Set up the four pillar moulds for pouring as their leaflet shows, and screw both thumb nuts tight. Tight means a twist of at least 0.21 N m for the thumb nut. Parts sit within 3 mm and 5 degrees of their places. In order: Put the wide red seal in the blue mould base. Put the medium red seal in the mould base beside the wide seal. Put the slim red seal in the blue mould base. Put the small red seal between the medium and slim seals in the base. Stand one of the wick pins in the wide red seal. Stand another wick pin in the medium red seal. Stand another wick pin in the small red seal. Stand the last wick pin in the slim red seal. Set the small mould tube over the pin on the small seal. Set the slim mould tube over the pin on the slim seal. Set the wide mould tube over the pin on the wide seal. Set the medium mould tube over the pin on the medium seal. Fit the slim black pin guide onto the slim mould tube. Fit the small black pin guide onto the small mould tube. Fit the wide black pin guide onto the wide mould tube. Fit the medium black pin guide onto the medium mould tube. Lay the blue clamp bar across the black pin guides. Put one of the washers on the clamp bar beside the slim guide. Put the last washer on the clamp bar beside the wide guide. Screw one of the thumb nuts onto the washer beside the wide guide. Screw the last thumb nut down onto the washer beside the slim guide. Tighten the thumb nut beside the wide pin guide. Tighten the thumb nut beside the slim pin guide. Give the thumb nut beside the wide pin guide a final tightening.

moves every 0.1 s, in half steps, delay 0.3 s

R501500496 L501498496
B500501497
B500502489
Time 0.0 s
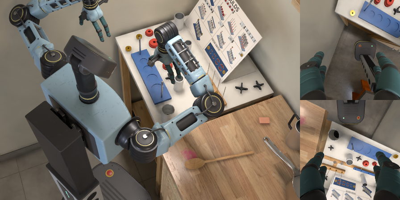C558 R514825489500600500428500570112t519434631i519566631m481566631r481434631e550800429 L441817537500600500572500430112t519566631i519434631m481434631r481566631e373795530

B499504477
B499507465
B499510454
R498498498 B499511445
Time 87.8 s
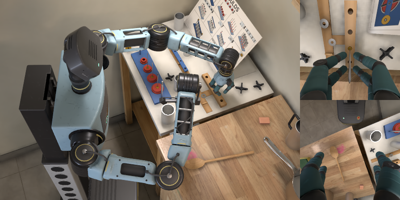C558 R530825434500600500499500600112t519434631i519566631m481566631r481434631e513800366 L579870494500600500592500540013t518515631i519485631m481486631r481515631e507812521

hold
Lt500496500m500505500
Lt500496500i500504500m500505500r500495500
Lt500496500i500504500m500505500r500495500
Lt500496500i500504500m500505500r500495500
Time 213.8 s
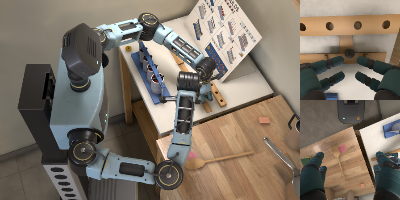C558 R530821432500600500500500600112t519434631i519566631m481566631r481434631e512795364 L558884494500600500536500407022t519520610i519481609m481481609r481519609e495814537

L498518498
hold
L498506500500498500500
hold
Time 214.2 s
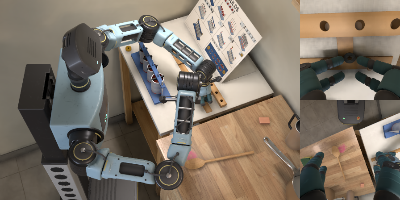C558 R530821433500600500500500600112t519434631i519566631m481566631r481434631e512795364 L558889494500600500536500407022t519519609i519481609m481481609r481519609e495816536

hold
hold
Lt500495500i500504500m500505500r500495500
hold
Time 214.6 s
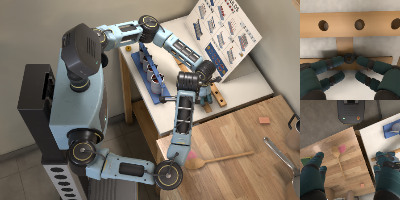C558 R530821432500600500500500600112t519434631i519566631m481566631r481434631e512795364 L558889494501600500537500407021t519519609i519481609m481481609r481519609e495816535

hold
Lt500496501i500504501m500504500r500496500
Li500504501
L496504501t500499500i500501500m500502499r500498499
Lt500498498i500505497m500504497r500496497
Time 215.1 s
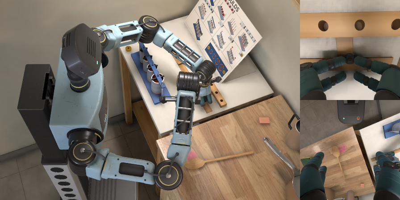C558 R530821432500600500500500600112t519434631i519566631m481566631r481434631e512795364 L558889494501600500537500407014t519515608i519484608m481486609r481515609e495816535

Lt500496496i500508495m500506495r500494495
hold
Lt500495497m500504497r500495497
Lm500502499r500498499
